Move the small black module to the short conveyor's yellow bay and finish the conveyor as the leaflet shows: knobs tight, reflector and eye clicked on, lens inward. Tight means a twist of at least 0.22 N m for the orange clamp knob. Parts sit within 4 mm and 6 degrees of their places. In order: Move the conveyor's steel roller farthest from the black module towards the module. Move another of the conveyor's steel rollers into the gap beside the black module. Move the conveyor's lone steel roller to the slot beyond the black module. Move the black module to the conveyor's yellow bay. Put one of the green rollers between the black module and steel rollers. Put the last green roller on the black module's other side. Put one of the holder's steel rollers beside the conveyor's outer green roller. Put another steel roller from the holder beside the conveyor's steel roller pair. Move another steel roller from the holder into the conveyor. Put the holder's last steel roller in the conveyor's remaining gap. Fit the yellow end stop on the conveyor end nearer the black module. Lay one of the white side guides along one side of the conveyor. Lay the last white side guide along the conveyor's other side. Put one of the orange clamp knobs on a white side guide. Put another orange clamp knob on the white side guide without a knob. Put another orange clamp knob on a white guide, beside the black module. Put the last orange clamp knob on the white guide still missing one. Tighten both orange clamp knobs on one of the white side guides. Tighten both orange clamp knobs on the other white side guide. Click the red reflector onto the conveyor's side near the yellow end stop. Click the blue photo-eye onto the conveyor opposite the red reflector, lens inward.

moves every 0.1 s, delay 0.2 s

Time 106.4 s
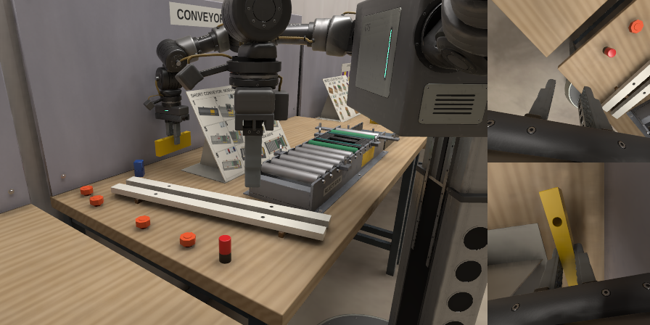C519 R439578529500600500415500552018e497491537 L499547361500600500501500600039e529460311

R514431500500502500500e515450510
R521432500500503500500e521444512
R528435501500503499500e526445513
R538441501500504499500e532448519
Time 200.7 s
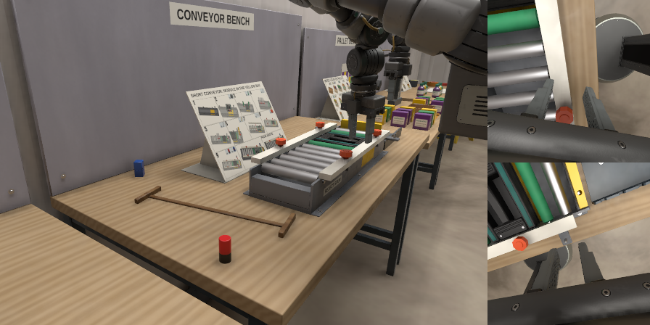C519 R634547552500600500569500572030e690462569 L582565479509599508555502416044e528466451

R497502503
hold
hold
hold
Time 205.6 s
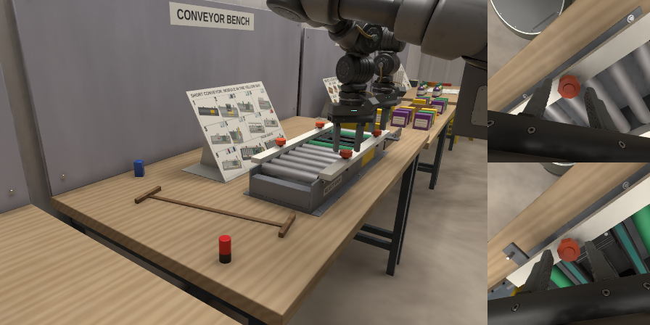C519 R613570531500600500413500450048e655471565 L569570471500600500400500494048e524475441

R500503500500500500460 L501503500501500500460
R500501500500500500460 L501501499500500500460
R500500500500500500460 L500500499500500500460
R500500500500500500468 L501500500500500500469
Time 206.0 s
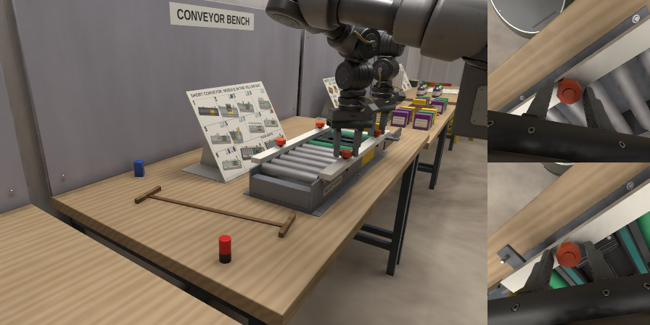C519 R613574531500600500414500448039e654474565 L569574471500600500400500492036e523478442

hold
hold
hold
R500500500500519500500e498497498 L501500500500519500500
R500501500500539500500 L500500500500539500500
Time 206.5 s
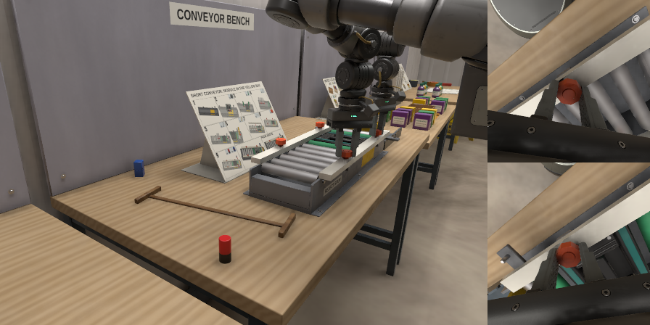C519 R613574531500600500414500448030e654474565 L569574471500600500400500492030e523478442

R500501500500552500500 L500500500500552500500
R500501500500558500500 L500500500500557500500e503493501
R500501500500560500500 L500500500500559500500
R500501500500560500500e500500500 L500500500500560500500
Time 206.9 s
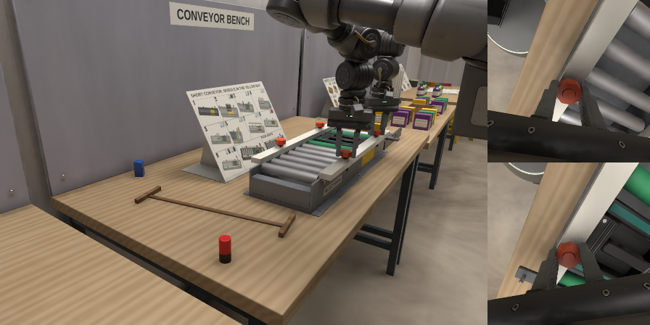C519 R613574531500600500400500501030e654474565 L569574471500600500411500545030e523477442

R500501500500560500500 L500500500500561500500
R500501500500560500500 L499500500500560500500
R500501500500560500500 L499500500500560500500e503494501
R500501500500561500500 L499500501500560500500
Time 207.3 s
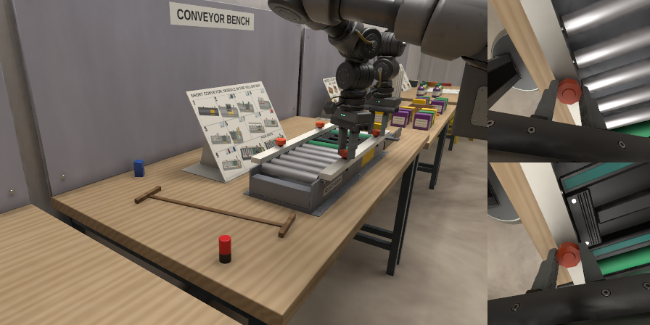C519 R613574531500600500434500575030e654474565 L569574471500600500475500597030e525475442

R500501500500560500500e499502500 L499500501500559500500
R500501500500561500500 L499500501500560500500
R500501500500561500500 L499500501500560500500
R500501500500561500500e500501500 L499500502500560500500e503494501
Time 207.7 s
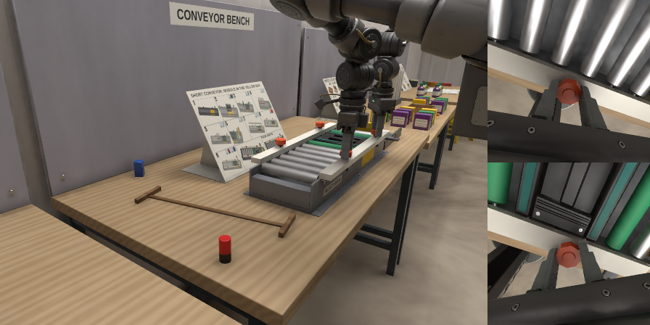C519 R613574531500600500514500599030e654476566 L569574471500600500556500583030e525473442

R500501500500560500500 L500500502500560500500
R500501500500560500500 L500500502500561500500
R500501500500560500500e500502501 L500500502500560500500
R500501500500560500500 L500500502500559500500
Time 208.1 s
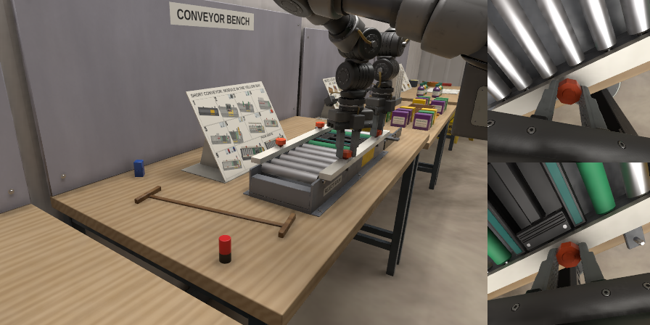C519 R613574531500600500584500554030e654476566 L569574471500600500599500513030e526471442

R500501500500561500500 L501500502500560500500e504494502
R500501500500561500500 L501500502500560500500
R500501500500560500500e501501501 L501500502500560500500
R500501500500560500500 L501500502500560500500
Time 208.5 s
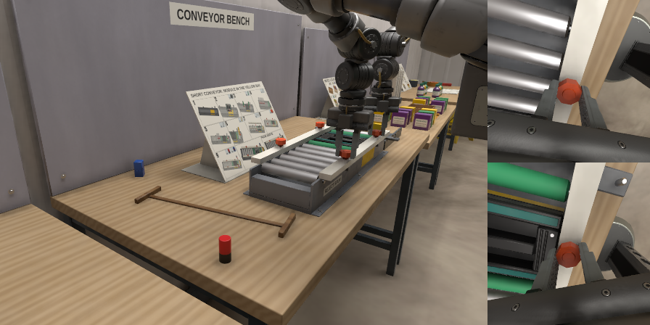C519 R613574531500600500596500472030e655477566 L569574471500600500575500434030e527470443

R500501500500560500500 L501500502500560500500e504494502
R500501500500560500500 L501500501500560500500
R500501500500561500500e499502500 L502500501500560500500
R500501500500559500500 L502500501500558500500
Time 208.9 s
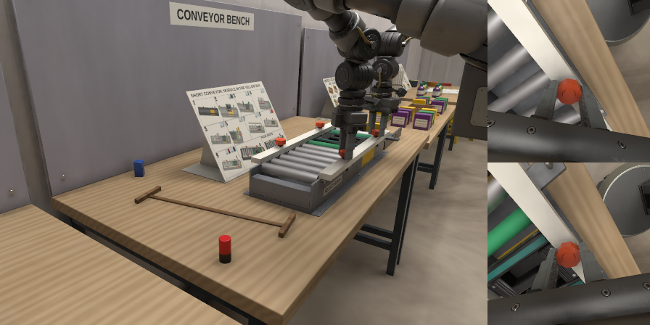C519 R613574531500600500543500410030e655478567 L568574471500600500501500400030e528468443

R500501500500549500500 L502500501500549500500
R500501500500538500500e499500500 L501500500500538500500e504495501
R500501500500522500500 L501500500500522500500
hold
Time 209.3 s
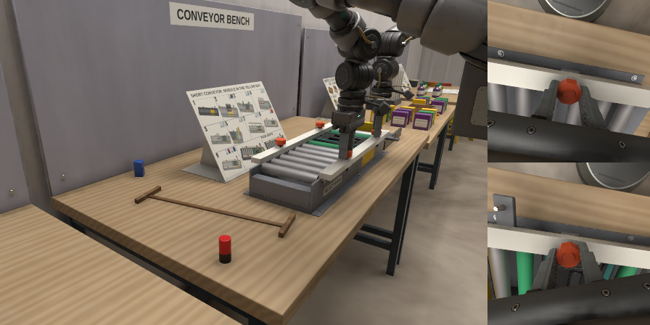C519 R613574531500600500469500405030e655479567 L569574471500600500432500426030e529466444

hold
hold
R500500500500500500500
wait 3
R500500500500500500511 L501500500500500500511
hold
hold
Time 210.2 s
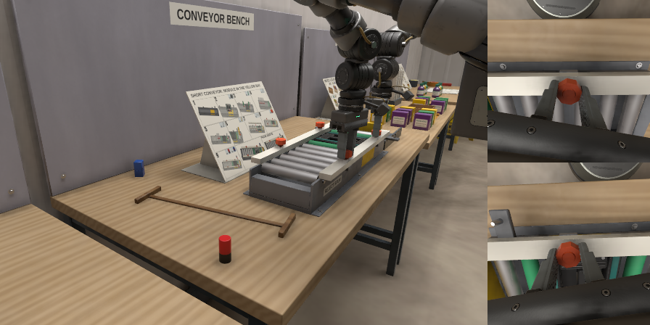C519 R613574531500600500457500410030e655478567 L569574471500600500423500436030e530465444

hold
R500500500500492500500 L500500500500492500500
R500500500500474500500 L500500500500474500500
R500501499500456500500 L500500500500456500500
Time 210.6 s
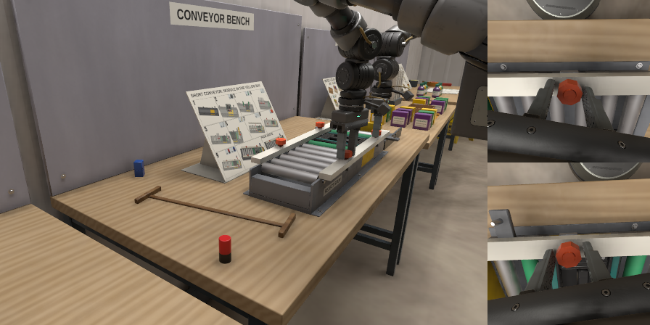C519 R613574531500600500457500410041e655478567 L569574471500600500423500436041e530465444

R500501499500444500500e499498499 L500500500500444500500e497503499
R500500500500439500500 L500500500500439500500
R500499500500437500500 L500499499500437500500
R500499500500437500500e499497499 L500500499500437500500
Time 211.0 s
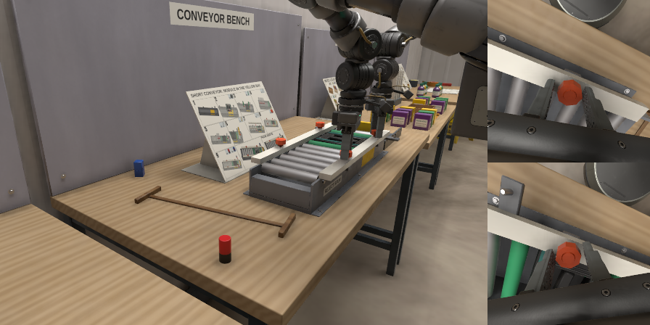C519 R613574531500600500509500400041e655479567 L569574471500600500466500406041e529467444

R500500500500437500500 L500500500500437500500
R500500500500438500500 L500500500500438500500e498502499
R501500500500438500500 L500500500500438500500
R501500500500437501500e499496498 L500500500500437501500
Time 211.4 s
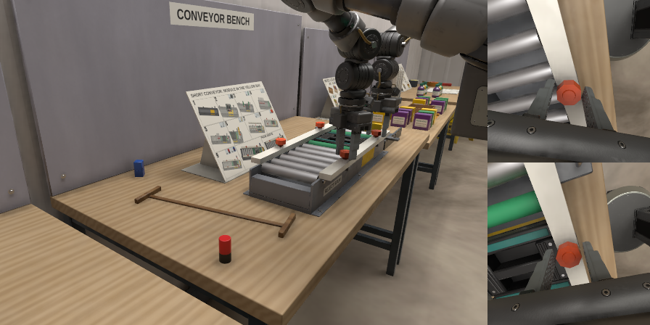C519 R613574531500600500583500444041e655477566 L569574471500600500552500415041e528469443

R500500500500436501500 L500500500500436501500
R500500500500437500500 L500500500500437500500
R500500499500437500500 L500500500500437500500e498504499
R499500499500437500500 L500500500500438500500
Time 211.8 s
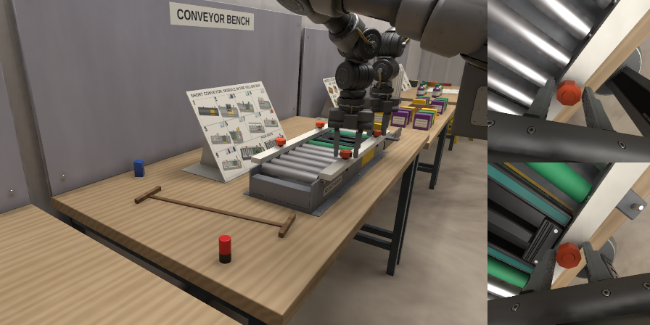C519 R613574531500600500596500529041e654476566 L569574471500600500599500487041e527471443

R500500500500438500500e499496499 L501500500500438500500
R500500500500438500500 L501500499500437500500
R500499500500438500500 L500500499500437501500e498504500
R500500500500437500500 L500500500500437500500
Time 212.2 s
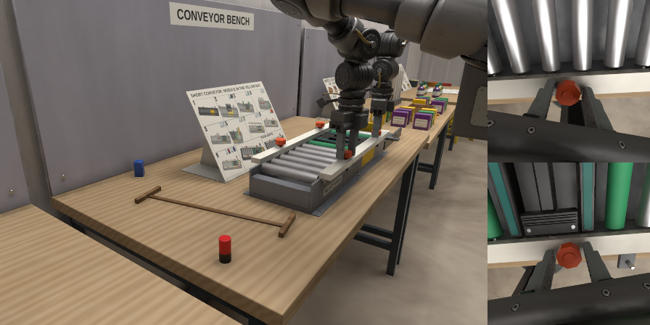C519 R613574531500600500537500593041e654476566 L569574471500600500573500569041e525473442

R500500500500437500500e500497499 L500500500500438500500e499503500
R500500500500437500500 L500500500500437500500
R500499500500437500500 L500500500500437500500
R500500500499437500500e500497500 L500500500500437500500e498504499
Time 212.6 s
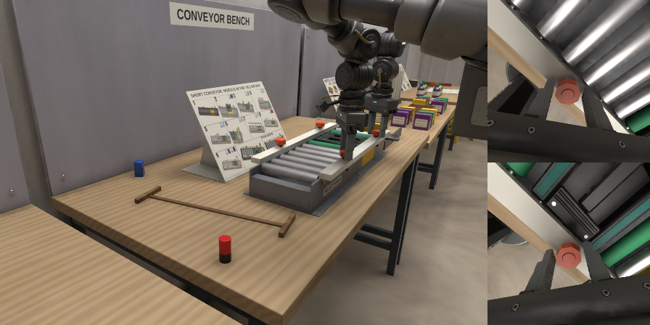C519 R613574531500600500452500588041e654475566 L569574471500600500493500600041e524475442

R500500500499436500500 L500500499499437500500
R500500500500441500500 L500500500499441500500
R501500500500451500500 L500500500500451500500
R500500500500466500460 L500500500500466500460e500500500
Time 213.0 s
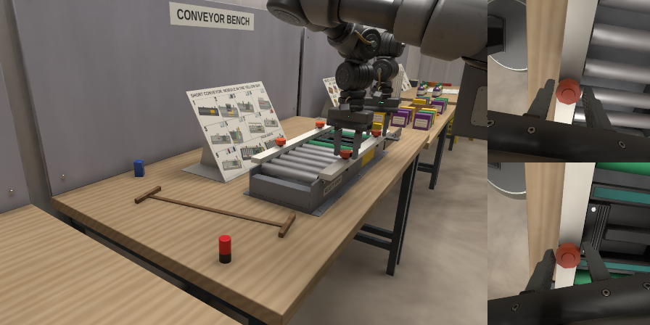C519 R613574531500600500402500518041e654474565 L569574471500600500418500557041e524476442

R500500500500483500500 L500500499500483500500
hold
L500499500500499500500
R500500499500500500500
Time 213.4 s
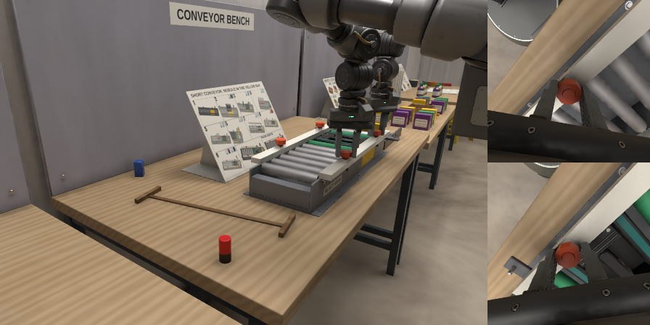C519 R613574531500600500406500467031e654474565 L569574471500600500400500509031e524477442

hold
hold
R500500499500520500500 L500500500500520500500
R500500499500540500500e500499500 L500500500500541500500
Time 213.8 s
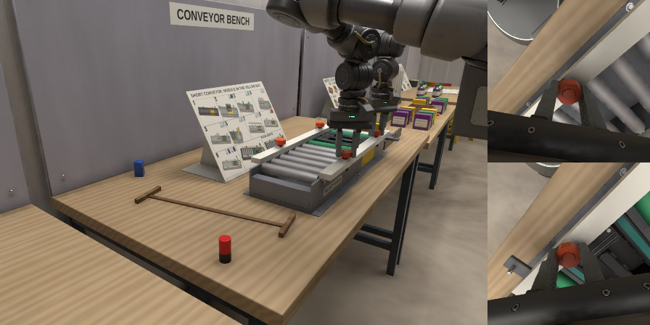C519 R613574531500600500406500466030e654474565 L569574471500600500400500508030e524477442

R500500499500555500500 L500500500500555500500
R500500499500560500500 L500500500500559500500
R500500499500563500500e501502501 L500500500500562500500e502494501
R500500499500564500500 L500500500500564500500
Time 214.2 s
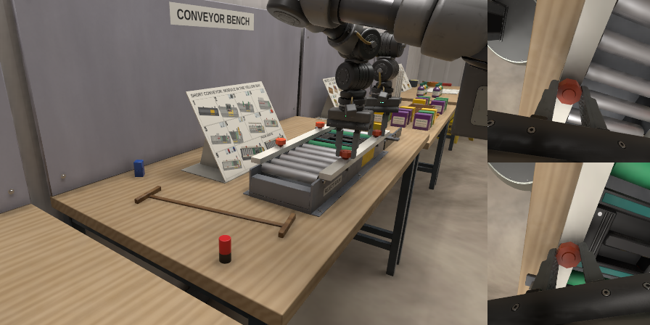C519 R613574531500600500402500522030e653474565 L569574471500600500421500561030e524477442

R500500499500563500500 L499500500500563500500
R500500500500563500500e500501500 L499500500500563500500e502494500
R500500500500563500500 L499500501500563500500
R500500500500563500500 L499500501500563500500
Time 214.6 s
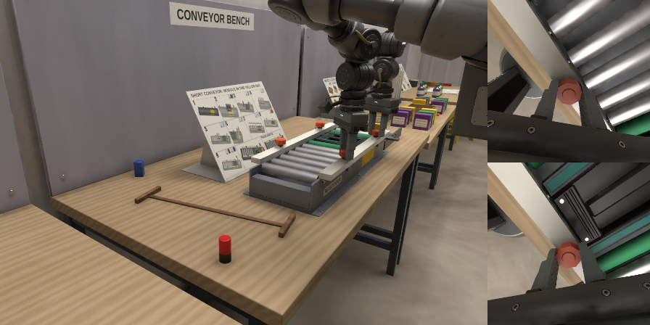C519 R614574531500600500456500590030e654476566 L569574471500600500498500600030e525475442

R500500500500563500500e499501500 L499500501500563500500e502494500
R500500500500563500500 L499500501500563500500
R500500500500563500500 L500500501500563500500
R500500500500563500500e500502500 L500500502500563500500e503494501
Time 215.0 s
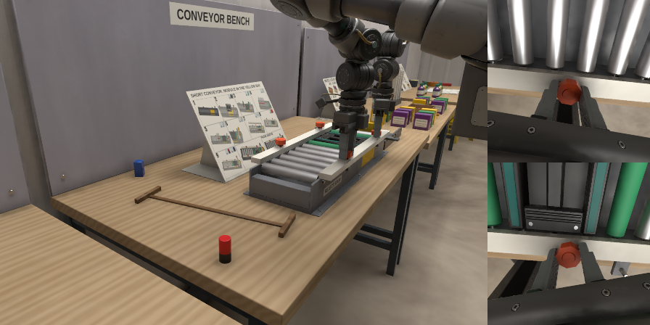C519 R614574531500600500542500591030e654476566 L569574471500600500576500565030e526473442

R500500500500563500500 L500500502500563500500
R500500500500563500500 L500500502500563500500
R500500500500563500500e499501500 L500500502500563500500e503495501
R500500500500563500500 L501500502500563500500
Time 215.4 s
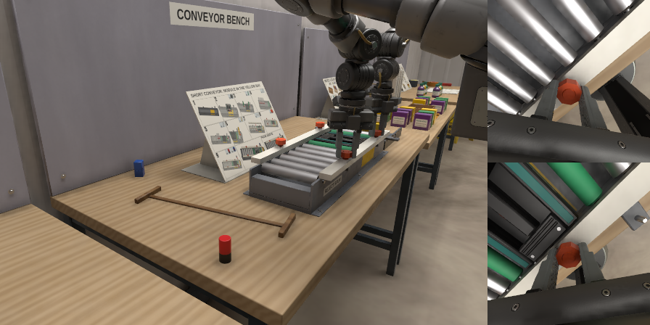C519 R613574531500600500597500525030e655477566 L569574471500600500598500481030e527471443

R500500500500563500500 L501500502500563500500
R500500500500563500500e500501500 L501500502500563500500e504494503
R500500500500563500500 L501500501500563500500
R500500500500563500500 L501500501500563500500
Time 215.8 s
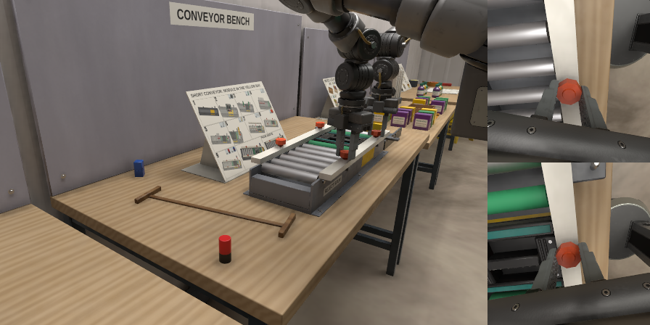C519 R613574531500600500580500440030e655478567 L568574471500600500547500412030e527469443

R500500500500563500500e500501500 L501500501500563500500
R500500500500562500500 L501500501500562500500
R500500500500552500500 L501500501500552500500e506494503
R500500500500540500500 L501500500500540500500
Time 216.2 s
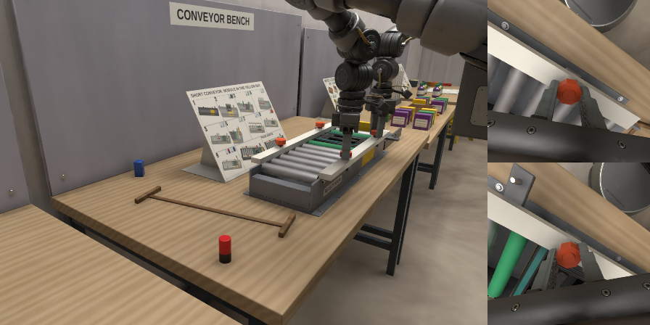C519 R613574531500600500504500400030e655479567 L568574471500600500461500408030e528467443

R500500500500522500500 L501500500500522500500
R500500500500508500500 L501500500500508500500
hold
hold
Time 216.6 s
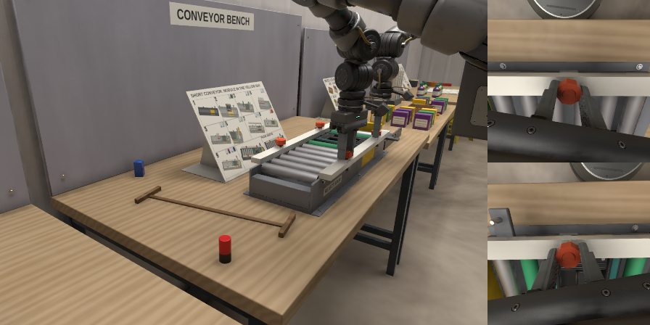C519 R613574531500600500458500409030e655479567 L569574471500600500424500436030e530466444

R500500500500500500511 L501500500500500500511
hold
hold
hold
R501500499500489500500 L500500500500489500500
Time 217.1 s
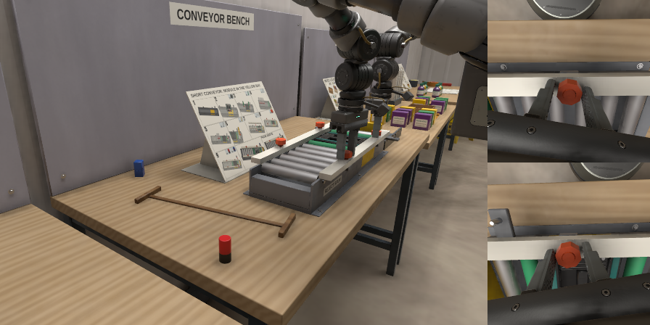C519 R613574531500600500458500409041e655479567 L569574471500600500423500436041e530466444

R501500499500471500500e499498499 L500500500500470500500
R500500500500453500500 L500499500500453500500
R500500500500443500500 L500499500500443500500
R500500500500439500500e500497499 L500500500500439500500e499503500
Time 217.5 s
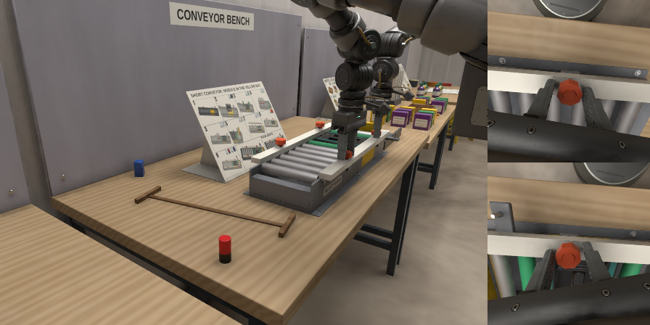C519 R614575531500600500474500403041e655479567 L569574471500600500436500423041e529466444

R500500500500438500500 L500500500500438500500
R500499500500437500500 L500500500500437500500
R500499500500437500500e499497499 L500500499500437500500
R500500500500437500500 L500500499500437500500
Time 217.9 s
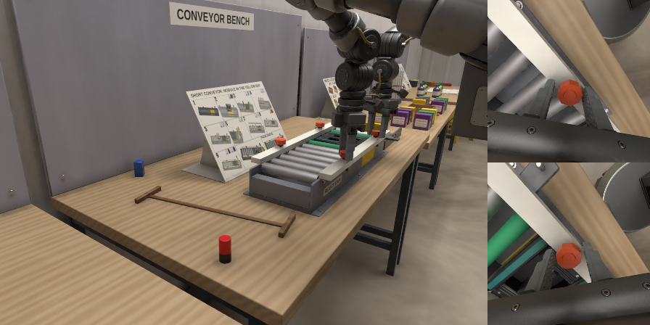C519 R613575531500600500554500416041e655478567 L569574471500600500514500401041e529468443

R499500500500437500500 L500500500500437500500
R500500500500437500500e499497499 L500500500500437500500e500503500
R500500500500437500500 L500500500500437500500
R501500500500437500500 L500500499500438500500
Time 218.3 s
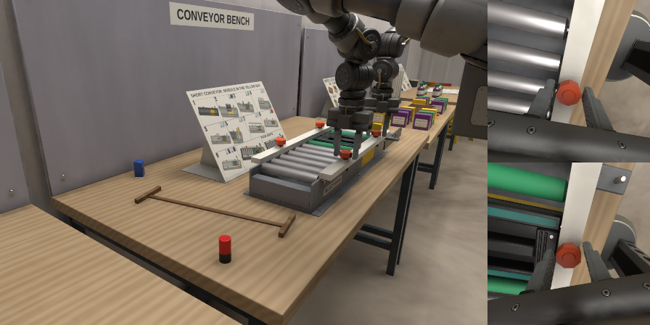C519 R613575531500600500600500490041e654478566 L569574471500600500586500449041e527470443

R500500499500437500500e500496500 L501500499500437500500
R500499499500438500500 L500500500499438500500
R500499500500437500500 L500500500500437500500e499503500
R500500500500438500500 L500500500500437500500
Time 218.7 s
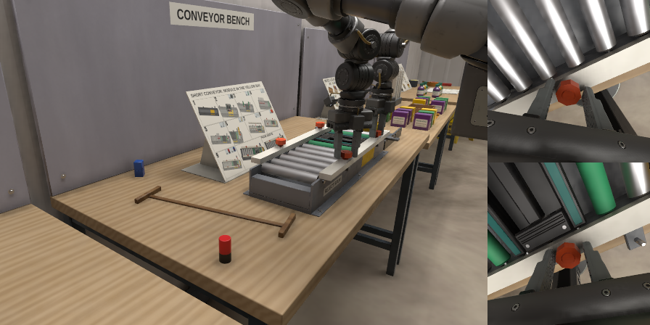C519 R614575531500600500570500571041e654477566 L569574471500600500594500534041e526472442

R500500500500437500500 L500500500500437500500
R500500500500437500500e499498499 L500500500500438500500
R500500500500437500500 L500500500500437500500
R500500500499438500500e500496499 L500500499500437500500e500502500
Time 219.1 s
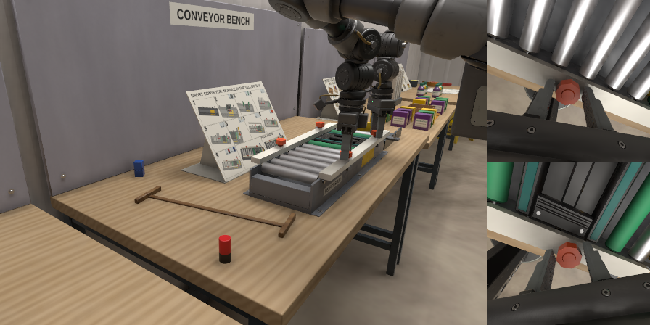C519 R613574531500600500489500599041e654476566 L569574471500600500532500595041e525474442

R500500500499438500500 L500500500500438500500
R500499500500437500500 L500499500499438500500
R501500500500437500500 L501500500500437500500
R500500500500443500500e499497499 L500500500500442500500e499503500
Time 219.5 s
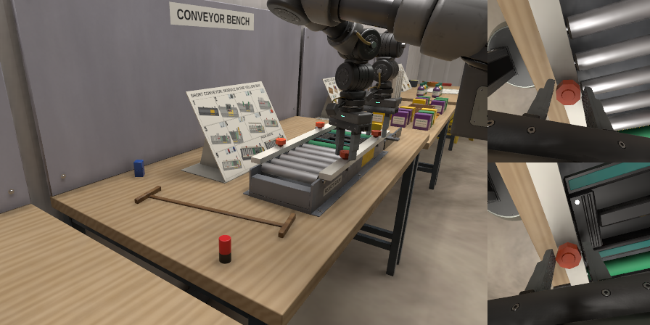C519 R613574531500600500416500554041e654475565 L569574471500600500447500585041e524476442

R500500500500454500500 L500500500500454500500
R500500500500469500460 L500500500500470500460
R500500499 L501500499500486500500
R500500500500496500500
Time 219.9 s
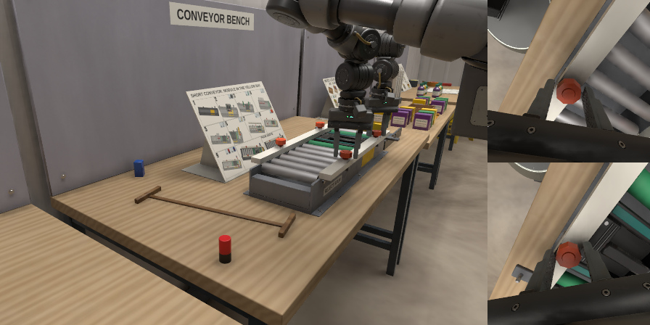C519 R613574531500600500402500478041e653474565 L569574471500600500402500521041e524477442

R500500500500500500500 L500500500
hold
hold
hold
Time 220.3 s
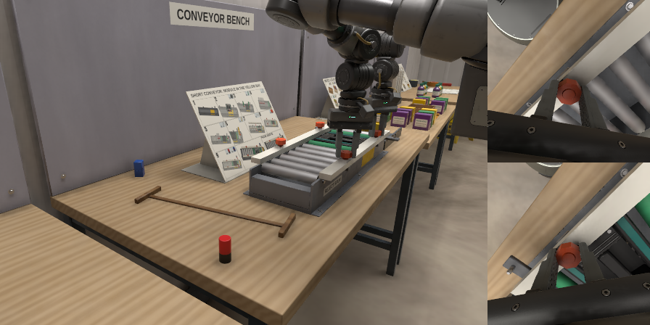C519 R613575531500600500406500465031e653474565 L569574471500600500400500509031e523478442

hold
R500500500500520500500 L500500500500520500500
R500500500500540500500 L500500500500540500500
R500500500500555500500e500500500 L500500500500554500500e502495500
R500500500500560500500 L500500500500559500500
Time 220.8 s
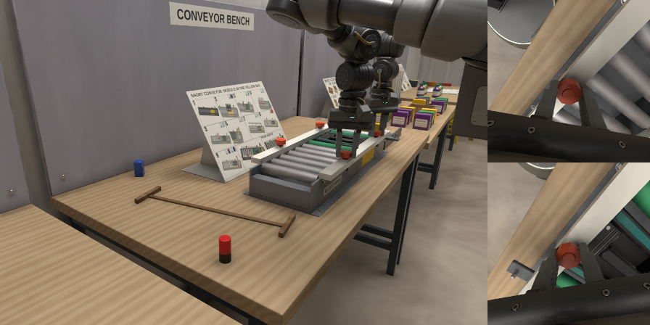C519 R613575531500600500401500483030e653474565 L569574471500600500404500526030e523478442

R500500500500562500500 L500500500500563500500
R500500500500563500500e500501501 L500500500500563500500e504494501
R500500500500563500500 L500500500500563500500
R500500500500562500500 L500500500500562500500
